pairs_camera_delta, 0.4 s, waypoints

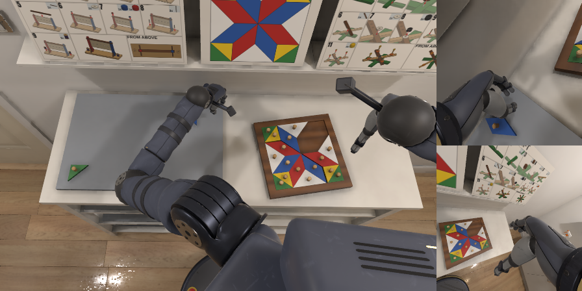R 322 -35 676, -3 42 91, 65 -69 33, 96, tips 15 -12 123, 21 106 124, 4 106 125, -13 107 122, -28 104 102. L -5 -136 1140, -2 41 91, -44 81 -38, 22, tips 15 -28 124, 24 -66 125, 6 -65 126, -10 -40 66, -21 -39 59. Base. Camera 1057, 3 -41 -91

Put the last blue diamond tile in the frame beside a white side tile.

R: position x=+0 y=+0 z=+0 | L: position x=-96 y=-8 z=+16 rotation rx=+0.2 ry=-6.2 rz=-13.4 grip=+1 thumb thumb_x=+0 thumb_y=+0 thumb_z=+0 index index_x=+0 index_y=+0 index_z=-1 middle middle_x=+0 middle_y=+0 middle_z=+0 ring ring_x=+0 ring_y=+0 ring_z=+0 little little_x=+0 little_y=+0 little_z=-1 | base forward=+0 left=+0 turn_left=+0.0
